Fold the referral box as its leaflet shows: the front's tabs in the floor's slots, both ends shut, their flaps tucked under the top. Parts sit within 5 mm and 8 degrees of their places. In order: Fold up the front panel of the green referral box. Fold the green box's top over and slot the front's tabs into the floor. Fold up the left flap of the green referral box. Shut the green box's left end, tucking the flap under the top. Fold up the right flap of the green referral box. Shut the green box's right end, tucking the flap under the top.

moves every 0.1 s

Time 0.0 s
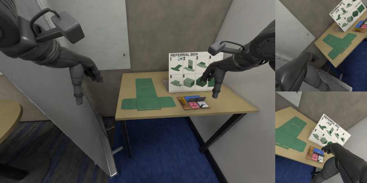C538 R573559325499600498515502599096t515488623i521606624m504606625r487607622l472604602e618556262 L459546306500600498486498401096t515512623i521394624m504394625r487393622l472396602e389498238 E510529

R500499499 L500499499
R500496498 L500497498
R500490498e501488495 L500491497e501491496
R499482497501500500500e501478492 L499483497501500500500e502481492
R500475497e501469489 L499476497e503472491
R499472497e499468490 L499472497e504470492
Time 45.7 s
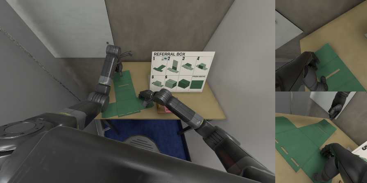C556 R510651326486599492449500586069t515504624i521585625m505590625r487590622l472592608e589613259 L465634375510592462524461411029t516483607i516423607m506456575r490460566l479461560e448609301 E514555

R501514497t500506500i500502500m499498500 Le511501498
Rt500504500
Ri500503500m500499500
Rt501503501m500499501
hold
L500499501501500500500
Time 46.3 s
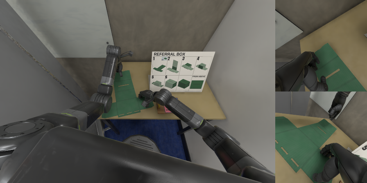C556 R510651326486599492449499586071t515503624i521588625m504589625r487590622l472592608e589613259 L465634375510592462524461411029t516483607i516423607m506456575r490460566l479461560e451609301 E514555

L497498509504500501500e493499502
Rt500503500 L494496518508499502500e485496505
Ri500501500 L491495525511499503500e480494507
L491496527512499503500e481493506
L492508529510500503500e488493506
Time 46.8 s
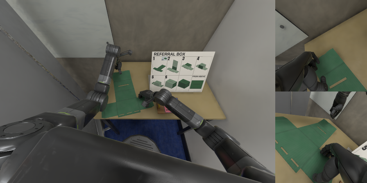C556 R510651326486599493449499586072t515502624i521589625m504589625r487590622l472592608e589613259 L462633384507596474526473407029t516483607i516423607m506456575r490460566l479461560e445607303 E514555

L493521531507500502500
Rt501503501 L493531531505500501500
L493533530505500501500
L495534521504500501500
L499533511
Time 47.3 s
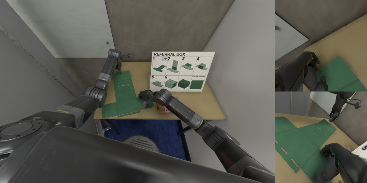C556 R510651326486599493449499586072t515502624i521589625m504589625r487590622l472592608e589613259 L458646398504598482526482405029t516483607i516423607m506456575r490460566l479461560e444603306 E514555

L503525498
L505515489501500500500
L505507486
L504504487
L502498493493500498500
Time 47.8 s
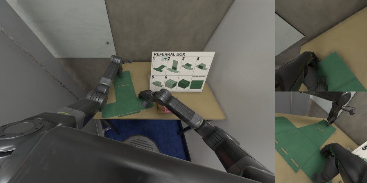C556 R510651326486599493449499586072t515502624i521589625m504589625r487590622l472592608e589613259 L459653395504599484526483405029t516483607i516423607m506456575r490460566l479461560e444608302 E514555

L501493497486500496500
L500487502481500495500
L500486501480500495500
L502480496484500496500
L504474490490500498500
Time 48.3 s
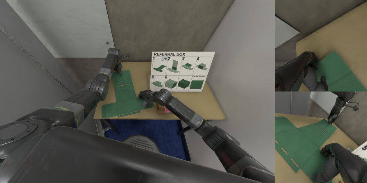C556 R510651326486599493449499586072t515502624i521589625m505589625r487590622l472592608e589613259 L460648392512590459524457413029t516483607i516423607m506456575r490460566l479461560e447594313 E514555

L507469481
L507467474e491518488
L507474470501500500500e485523484
L506482470503500501500e484523482
L506491471504500501500
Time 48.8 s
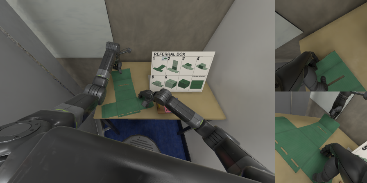C556 R510651326486599493449499586072t515502624i521589625m505589625r487590622l472592608e589613259 L463635381512590458524457413029t516483607i516421608m506457574r490460566l479461560e443602307 E514555

L507494472505500501500
L505497480504500501500i501502500
L503499490
Li500502500
hold
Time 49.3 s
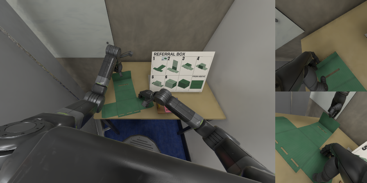C556 R510651326486599493449499586072t515502624i521589625m504589625r487590622l472592608e589613259 L465633374510592463525462411029t516483607i517423607m506456575r490460566l479461560e441608301 E514555

L501500500
hold
Le512502498
Le521504496
Le525505496
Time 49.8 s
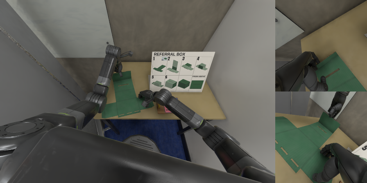C556 R510651326486599493449499586072t515502624i521589625m504589625r487590622l472592608e589613259 L465633374511592463525462411029t516483607i516423607m506456575r490460566l479461560e445609301 E514555

hold
hold
Li499500500
hold
hold
L502502489507500502500
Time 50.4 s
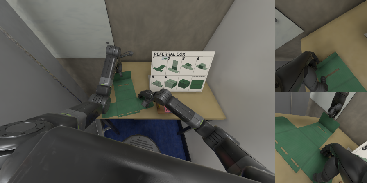C556 R510651326486599493449499586072t515502624i521589625m504589625r487590622l472592608e589613259 L465633374510592463525461411029t516483607i516423607m506456575r490460566l479461560e448610300 E514555

L505504476514500504500e484526468
L508509467516500504500e473529460
L508512466514500503500e472524462
L504518468512500503500
L498522470511500503500
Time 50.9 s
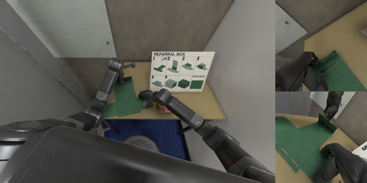C556 R510651326486599493449499586072t515503624i521589625m504589625r487590622l472592608e589613259 L467638362504599484527484405029t516483607i516423608m506456575r490460566l479461560e439621284 E514555

L490526474510500502500
L485529477509500502500
L482530482507500502500i500501500
L481527486
L481517491
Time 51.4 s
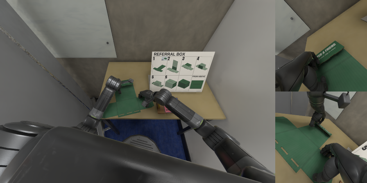C556 R510651326486599493449499586072t514503624i521589625m504589625r487590622l472592608e589613259 L461651352501600498527498404029t516483607i516423607m506456575r490460566l479461560e430627264 E514555

L480506494500500500500
L478493498i500499500
L474484501
L471477507
L470476513500500499500
